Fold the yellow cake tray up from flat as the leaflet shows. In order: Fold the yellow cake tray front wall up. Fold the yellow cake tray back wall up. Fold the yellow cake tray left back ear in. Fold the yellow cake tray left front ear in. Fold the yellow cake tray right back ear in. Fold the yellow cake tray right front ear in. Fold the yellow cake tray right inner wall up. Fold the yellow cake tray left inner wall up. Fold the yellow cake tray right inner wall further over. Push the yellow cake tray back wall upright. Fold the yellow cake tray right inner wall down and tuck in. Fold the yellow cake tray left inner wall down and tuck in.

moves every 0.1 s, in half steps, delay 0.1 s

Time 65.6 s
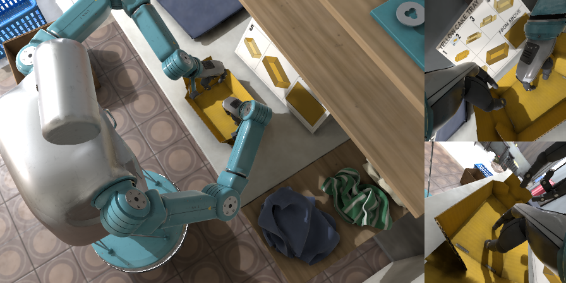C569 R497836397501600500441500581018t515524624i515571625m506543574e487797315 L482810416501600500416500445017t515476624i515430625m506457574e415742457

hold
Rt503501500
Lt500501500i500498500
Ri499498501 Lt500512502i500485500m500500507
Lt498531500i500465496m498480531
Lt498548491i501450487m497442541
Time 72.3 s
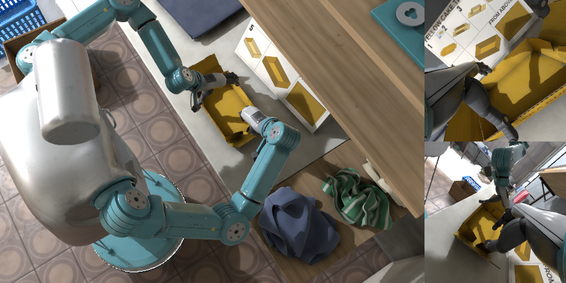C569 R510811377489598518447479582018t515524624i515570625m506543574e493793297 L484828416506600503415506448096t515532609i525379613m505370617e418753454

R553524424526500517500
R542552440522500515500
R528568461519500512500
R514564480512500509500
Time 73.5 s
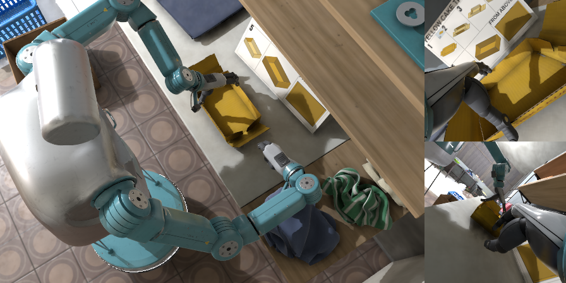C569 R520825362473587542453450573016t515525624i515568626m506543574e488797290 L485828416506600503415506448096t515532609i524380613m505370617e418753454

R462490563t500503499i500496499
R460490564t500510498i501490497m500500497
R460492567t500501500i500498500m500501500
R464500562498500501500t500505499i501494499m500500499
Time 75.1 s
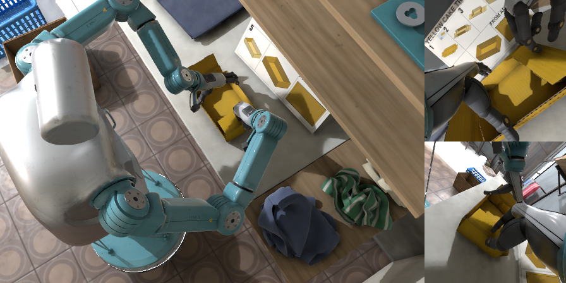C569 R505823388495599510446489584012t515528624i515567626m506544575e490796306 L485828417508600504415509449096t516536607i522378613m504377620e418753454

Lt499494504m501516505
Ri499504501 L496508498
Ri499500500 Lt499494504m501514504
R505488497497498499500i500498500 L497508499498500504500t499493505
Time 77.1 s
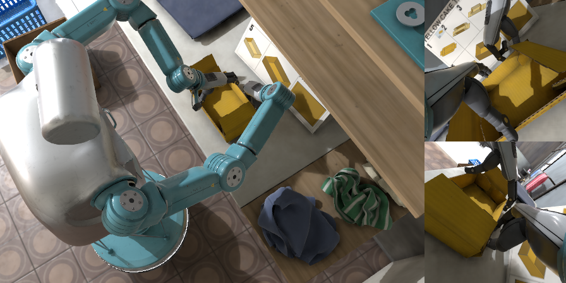C569 R514830408501600499444501583013t515528624i515567626m506543575e490782332 L485828416505600502415505447096t514533609i521380614m504379621e418752454

Ri500499500
Lt501496503i499499499
L499508498i500499499m500514504
Ri500499499
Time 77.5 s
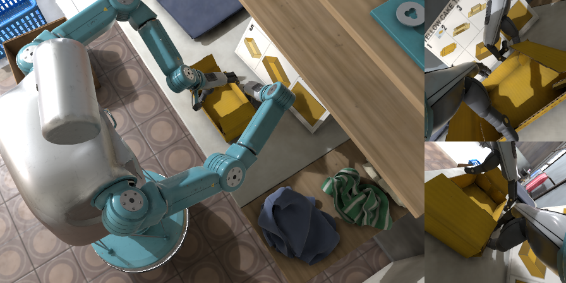C569 R514830408500600499444501583012t515528624i515566626m506543575e490782332 L485828416505600502415506447096t515534608i520379613m504380621e418752454

Lm500512504
R503482501 L503496501500502500500t500498502m501505502
R511454503 L508480502500506500500t500500499m501500500
R511428496497500499500 L508466502t500501499i500499500m501498499
R505416484494500497500i500501501 L504458502500504500500t500502497i500498498m500495497
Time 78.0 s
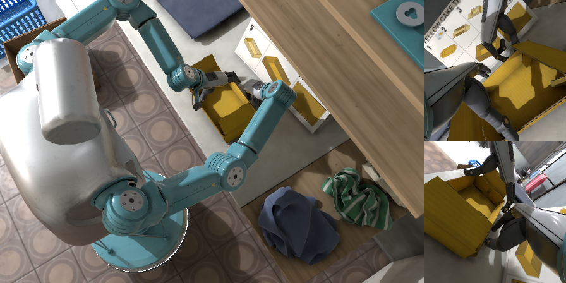C569 R515826408500600499444501583012t515528624i515565625m506543575e491780333 L486826417505600502414505449096t515534609i521378612m504382622e418751455

R497424474492500493500 L500464500i500494495m500491491e496472505
R487444468486500492500 L500476500t500501499i500494495m500489488
R488470475487500494500 L500486500i500495497m500491489
R494488490 Li500497499m500495494
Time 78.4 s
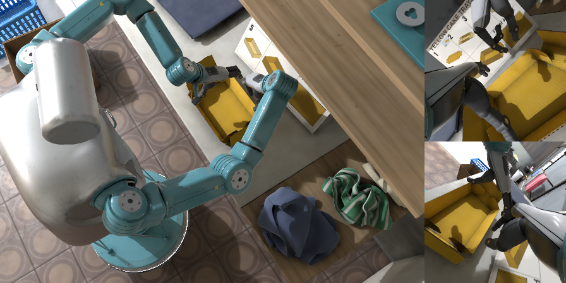C569 R515810403505600493445509583012t515528624i515566626m506543575e495777329 L486819417505600502413506451096t515536606i521373609m504374614e417746456

Lm500499498
hold
hold
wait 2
L499500498
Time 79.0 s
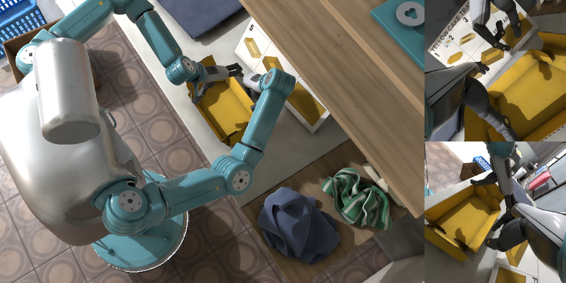C569 R514808401506599490445512582012t515528624i515566626m506543575e495776328 L486818417505600502413505451096t515536606i521370607m504369608e417746456

hold
hold
R513526523506502503500 L482506485506500490500
R525552543513502506500 L465512471512498481500
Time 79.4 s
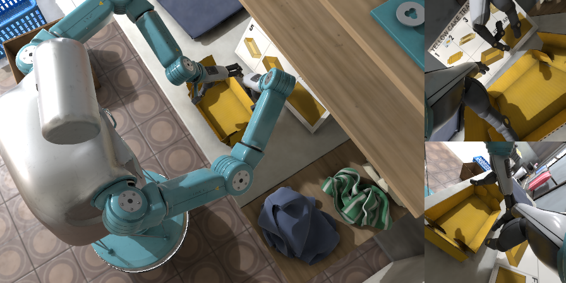C569 R514809402506599491445511583012t515528624i515566626m506543575e495776328 L486818416506600503413507451096t515536606i521370607m504369608e417746456

R519568546514502508500 L465526471512498481500
R508572539513502506500 L475536480508500486500e511530487
R500568525 L487540489
R497554511503500501500 L499534498501500497500
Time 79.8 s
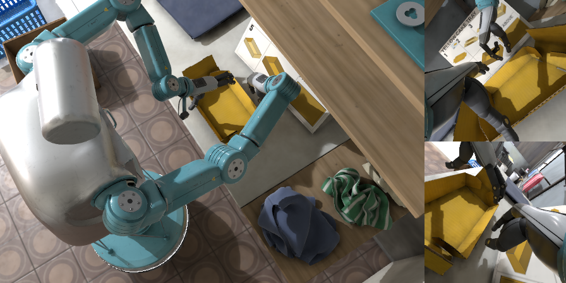C569 R517823411500600499446500584012t515528624i515566626m506544575e491775336 L480824411518598510415521451096t515536606i521370607m504369608e418752454

R491534500 L507522505
R484516493 L511512507
R481506488 L512504509
R480502486 L512500509
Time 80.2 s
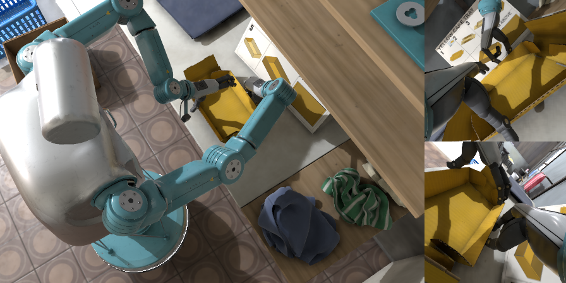C569 R515829411500600500446500584012t515528624i515566626m506543575e489779337 L481828412518598510415521451096t515537606i521370607m504369608e419755453

R481502488 L512498509
R483502491 L512500509499500503500
R490504494i500499499 L509508508495500512500
R496502498 L507516505490500519500e502490499
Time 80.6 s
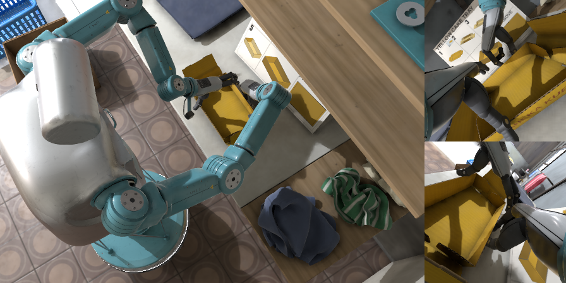C569 R511829409500600500446500584012t515528624i515566626m506543575e489784331 L484828414516598509415519451096t515537606i521370607m504369608e419755453

L505518504487500521500e503488498
L504516502489500520500
L503510501494500513500
hold
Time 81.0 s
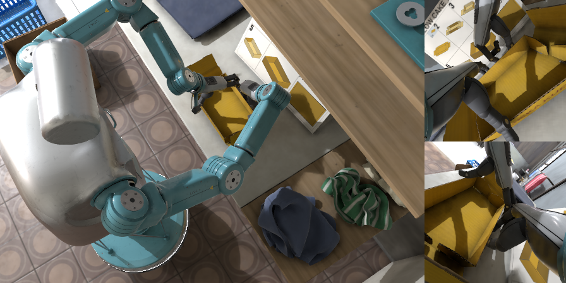C569 R511830409500600500446500584012t515528624i515565625m506544575e489785331 L484831414500600501414501450096t515537606i521370607m504369608e419752453

Ri500501501
hold
Li500504504m500503503
Li500510508m500509508
L501504502i500513510m500513510
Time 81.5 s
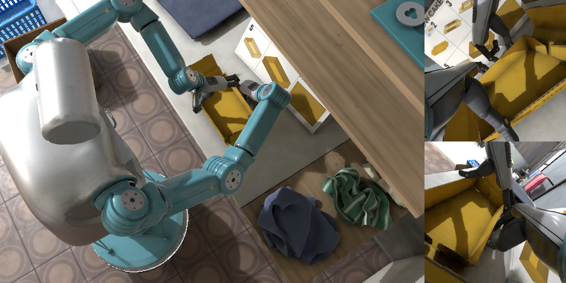C569 R511830409500600500446500584012t515528624i515566626m506544575e489784331 L484831414500600500413500450096t515537606i521372609m504371610e419752453

Lt500499501i500502501m500507505
R501500502 L500504500t500495504i500502500m500498497
R507492505
R516476507500502500500 Lt500492507i500504503m500499499
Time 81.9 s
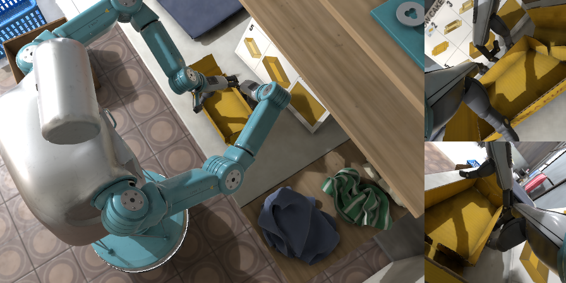C569 R511829409500600500446500584012t515528624i515566626m506544575e489784331 L484831414500600500414500450096t515536607i521376612m504377614e419752453

R515448498 Lt500493505i500504503
R508426486 L500504500
R498424464505500502500e523500452 Lt500496502i500504502
R487434445510500506500
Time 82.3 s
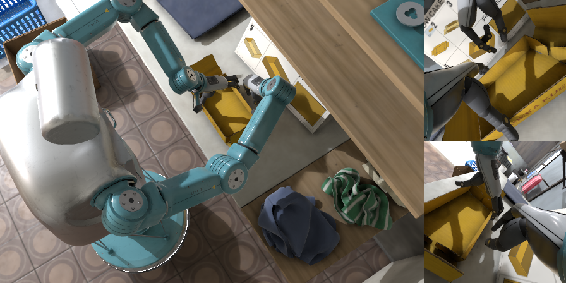C569 R513817407500600501446499584012t515528624i515566626m506544575e492781331 L485831414500600500414500450096t515532610i521377613m504377614e419752453

R473456424515500510500
R464474412520500514500 Li500504502
R472488406523500517500
R487496404524500518500
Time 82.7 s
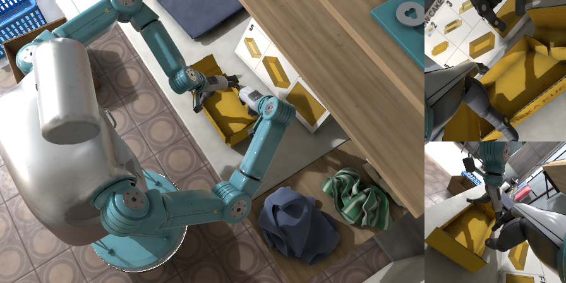C569 R508808391493599513447485584012t515528624i515566626m506544575e494788313 L485831414500600500414500450096t515533609i521377613m504377615e419752453

R515504404526498517500
R540516408527498519500
R547540425527500519500
R541560442523500517500
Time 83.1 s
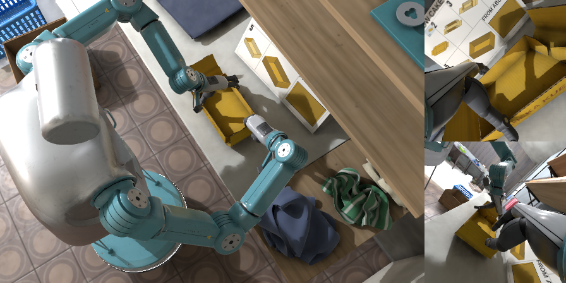C569 R512810372480593532450462578012t515528624i515566626m506543575e490795294 L485831414500600500414500450096t515533609i521378613m504377615e419752453

R524562466516500512500
R508550486510500506500
R501530497
R500510500500500500500
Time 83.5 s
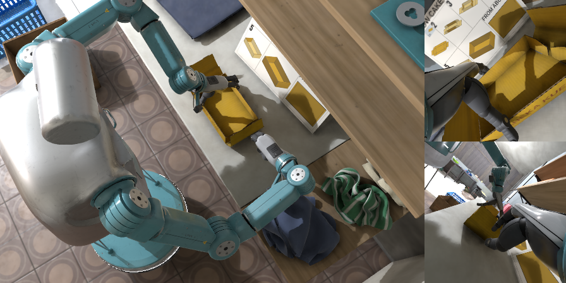C569 R516821366473586543454450573012t515528624i515566626m506543575e486799290 L485831414500600500414500450096t515533609i521378613m504377615e419752453

R500502500
R500500500
R499500503
R489500518
R477500536
R464504555
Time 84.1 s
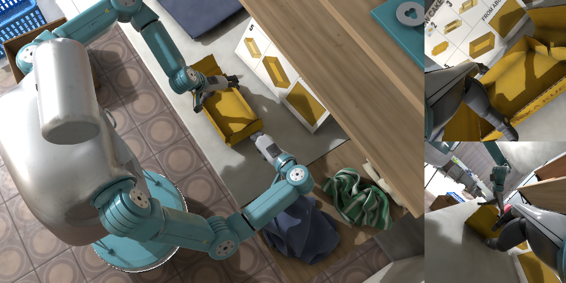C569 R515822368474587543454450573012t515528624i515566626m506543575e485799291 L485831414500600500414500450096t515533609i521378613m504377615e419752453

R460506564
R461510561
R470516552496500498500
R479522535483500491500
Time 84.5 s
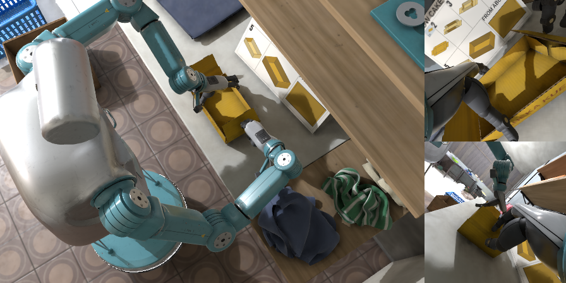C569 R507823380474587542453450573012t515528624i515566626m506543575e483802297 L485831414500600500414500450096t515533609i521378613m504377615e419752453

R489526520472500484500
R494526510469500481500i500500499
R497522506469500481500
R497516506469500481500
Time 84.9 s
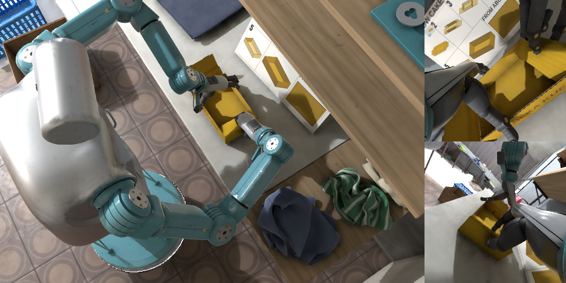C569 R504828385483595527449468580012t515528624i515566625m506544575e484801300 L485831414500600500414500450096t515533609i521378613m504377615e419752453

R495514507469500481500
R497512506471500482500
R499510503477500483500
R501504502486500492500t500504499i500499500m500500499
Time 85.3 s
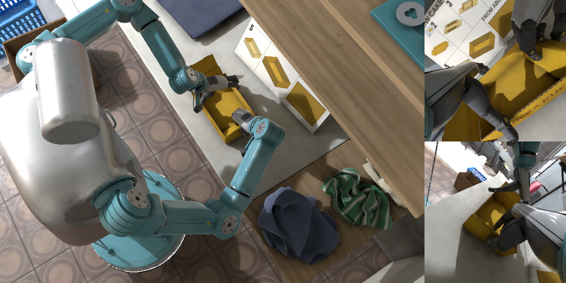C569 R503831385497600505446494584012t515528624i515566625m506544575e487798304 L485831414500600500414500450096t515533609i521378613m504377615e419752453

Rt501507498i501496499m500500497
R500502500500500500500
Rm500500497
Rt500505499i500496499m500500497
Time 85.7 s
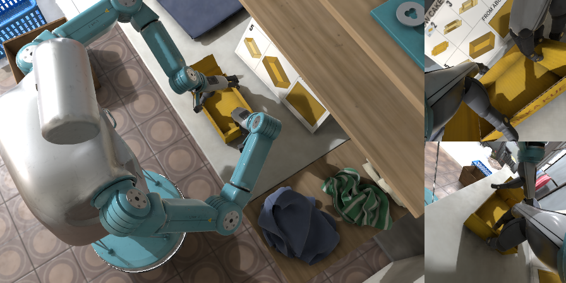C569 R504832385501600499447502584008t515531623i516565624m507544572e488797306 L485831414500600500414500450096t515533609i521378613m504377615e420752453

Rt500506499i500495499m500500497
Rt500507499i500494499m500500497
Rt501508498i501493498m500500497
R498500501t501510497i501492498m500500497
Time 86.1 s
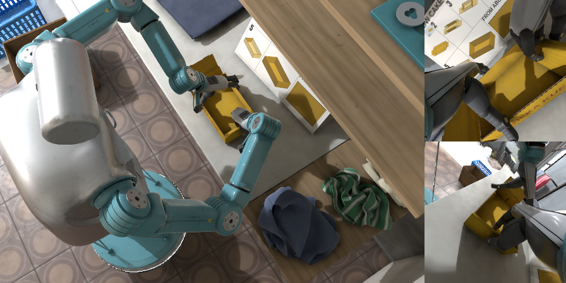C569 R504832385501600499447501584007t515532624i516564624m507544569e488797305 L485831414500600500414500450096t515533609i521378613m504377615e419752453

Rt501507498i501496499m500500497
Rt501504499i500500501m500500497
Rt500502500i499502501m500501498
Rt500501500i499503501m500500501
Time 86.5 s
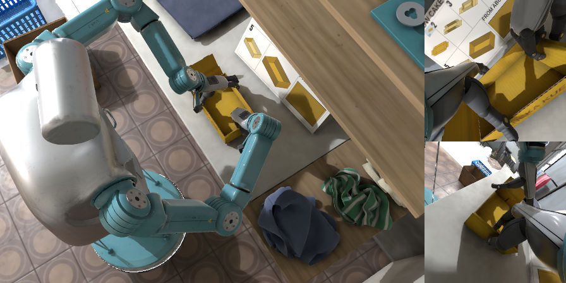C569 R504832385501600499447501584005t515533623i516561624m507544566e488798305 L485831414500600500414500450096t515533609i521378613m504377615e419752453

Rt500501500m500500503
Rt501500500i500502500m500499504
Rm500500504
Ri500501500
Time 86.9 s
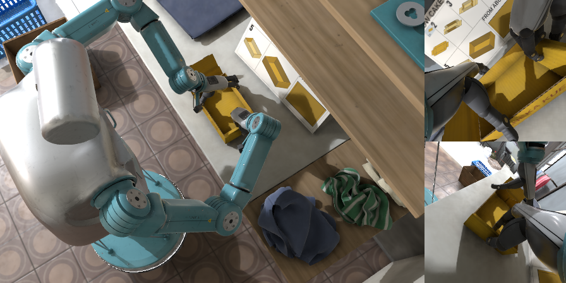C569 R503832385501600499446501584008t515531624i515565625m507544567e488797305 L485831414500600500414500450096t515533609i521378613m504377615e419752453

Rm500500503
R500502500
Rt500501500m499500502
Rt500503499i500497499
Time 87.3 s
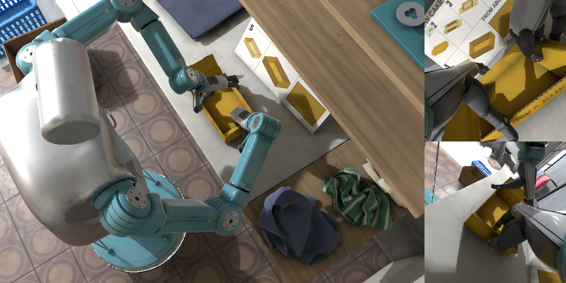C569 R503832385501600499446501584010t515530624i515566625m507543571e488797305 L485831414500600500414500450096t515533609i521378613m504377615e419752453

R501502497t501513497i502487497m499500500
R502502496t503525491i504477492m500500497
R502500496501502502500t503525490i504476491
R502500496504502502500t503525489i503479491m501500497 Lt501497502i500505503
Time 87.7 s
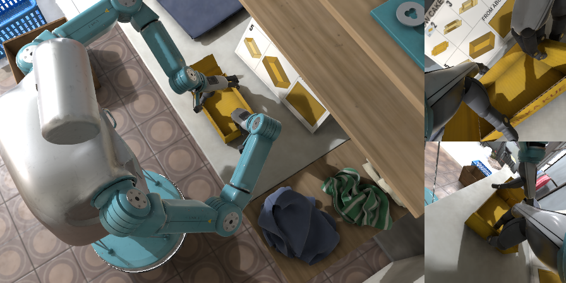C569 R504832384501600499447501585002t515535623i517560624m506543570e488798305 L485831414500600500414500450096t515533609i521378613m504377615e419752453

R502500496i503479491m500500497
R502500496503500501500t503525489i503477490m500500497
R502502496504500502500t504526489i503476489m500500497
R501502497504498502500t500527488i497475488m500501497
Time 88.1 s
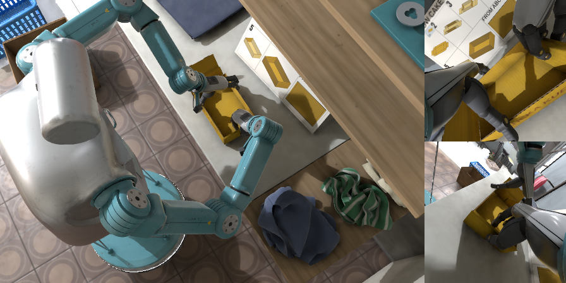C569 R504832384499600502447498585000t519536623i524559624m506544566e487798304 L485831414500600500413500450096t515533609i522379614m504377615e419752453

Rt500528487
hold
hold
hold
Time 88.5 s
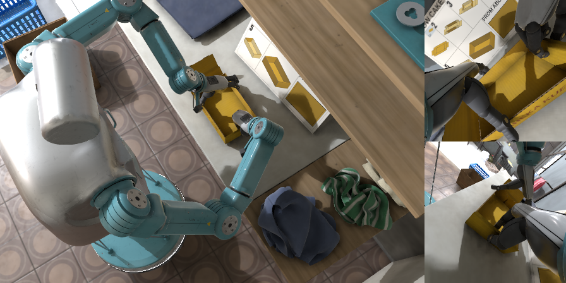C569 R504832383498600503447496585000t515538623i516558623m506544564e487798303 L485831414500600500413500450096t515533609i521378614m504377615e419752453

hold
Rt505526488i505478490m500501499
Rt504522490i504482492
R498500504497500499500t501509497i501493497m500500499
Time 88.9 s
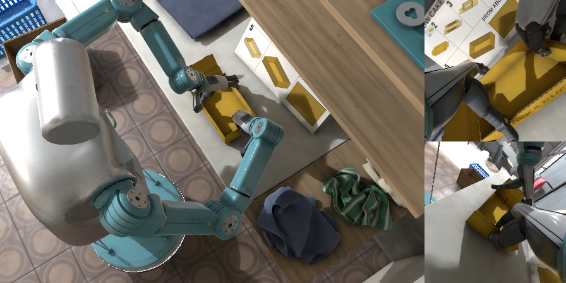C569 R504832383498600503447497585000t516540622i516555623m506545563e487798303 L485831414500600500414500450096t515533609i521378614m504377615e419752453

R495500507494500497500t499500500i500500499m500499501
R493500508486500492500t500499500i500501500
R494502510480500489500t500500499i500502500
R494506510476500486500t500500499i500502500 Lt501496503i500503501
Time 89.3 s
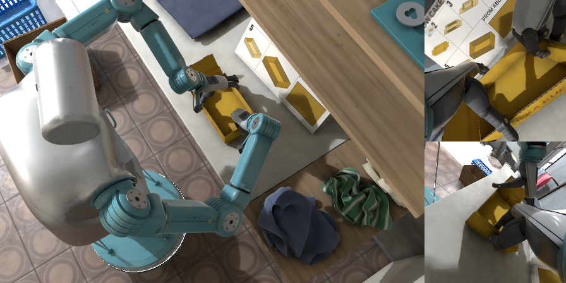C569 R504832384503600496447505585000t515536623i516556623m506544564e488797305 L485831414500600500414500450096t515533609i520378614m504377615e419752453

R495508507476500486500
R498512504482500489500t501503499i500499500
R499512503489500493500t501504498i500499500
R499508503t501505498
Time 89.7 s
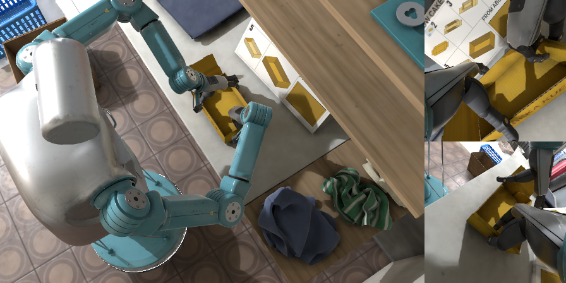C569 R503834385511598481448522583002t515533623i517557623m506544564e489795310 L484831414500600500414500450096t515533610i520378613m504377615e419752453

R499504503497500499500
Rt501506499
hold
Rt500498501i499506502m500499511
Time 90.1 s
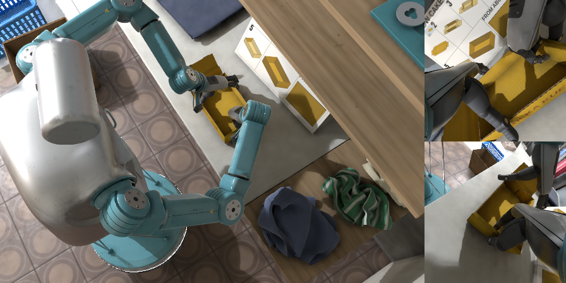C569 R503834385513597479449524582001t515534623i517556623m506544564e489795311 L484831414500600500414500450096t515533610i520378613m504377615e419752453

R498502501499500498500t500496502i499503503
Rt500496501
R502500499i500498501
R504500495501500502500i501494500
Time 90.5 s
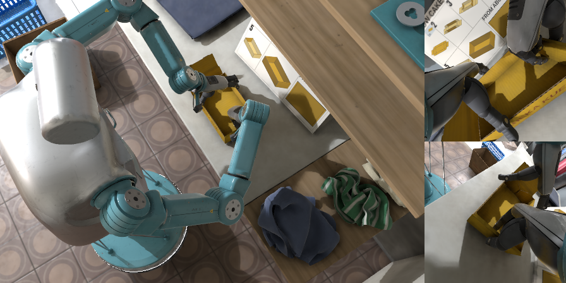C569 R503834385513597479449525582006t515531624i516560626m507543574e489795312 L484831415500600500414500450096t515533610i520378613m504377615e419752453

R505500493504500502500i501494500
R504500495504500502500i501494500 Lt500497502i501504503
R503500498504500502500t500502500i500496499
R502500499504500502500t501511497i502488495m500500498
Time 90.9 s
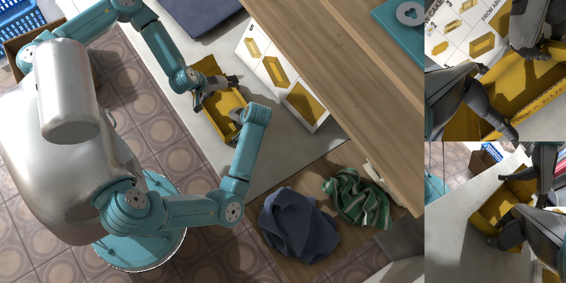C569 R504834384512597481448522583004t515530624i516555626m506543574e489795310 L485831414500600500413500450096t515533610i521378613m504377615e419752453

Rt502523492i504477488m500500497
Rt503530487i506470482m500500497
Rm500500497
Rt503528488m500500497
